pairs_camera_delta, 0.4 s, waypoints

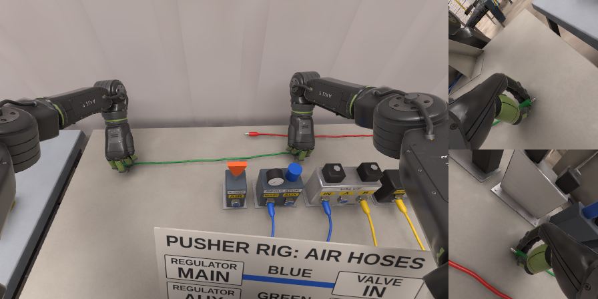R 241 7 728, -2 49 87, 7 87 -49, 9, tips 15 33 124, 24 58 125, 6 58 125, -10 40 58, -22 41 52. L -314 44 700, -1 58 81, -11 -81 58, 10, tips 15 -34 124, 24 -59 125, 6 -59 125, -10 -40 60, -21 -40 54. Base. Camera 598, 0 -61 -79

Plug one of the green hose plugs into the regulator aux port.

R: position x=-1 y=-10 z=-14 rotation rx=+0.8 ry=-0.2 rz=-0.7 grip=-9 thumb thumb_x=+3 thumb_y=+21 thumb_z=-8 index index_x=-2 index_y=-9 index_z=-4 middle middle_x=-1 middle_y=-9 middle_z=-4 ring ring_x=+0 ring_y=+1 ring_z=-1 little little_x=+0 little_y=+1 little_z=-1 | L: position x=+2 y=-11 z=-12 rotation rx=+1.3 ry=-0.1 rz=+1.4 grip=-10 thumb thumb_x=+2 thumb_y=-20 thumb_z=-7 index index_x=-2 index_y=+11 index_z=-4 middle middle_x=+0 middle_y=+9 middle_z=-4 ring ring_x=+0 ring_y=-1 ring_z=-3 little little_x=+0 little_y=-1 little_z=-3 | base forward=+0 left=+0 turn_left=+0.0
